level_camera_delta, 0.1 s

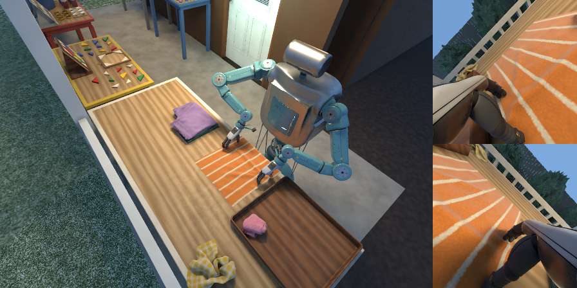R 146 1156 954, -1 100 -1, -82 -1 -57, 88, tips 15 -7 124, 21 92 125, 4 100 125. L 334 1156 704, -1 100 -1, 82 2 57, 85, tips 14 3 124, 21 -95 126, 4 -99 125. Base. Camera 1970, 3 77 64, 100 -4 0

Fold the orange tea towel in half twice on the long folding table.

R500504501500500500479t500514501i500496500m500487501 L501505500500500499487t501493501i500502500m500512501 B500500500
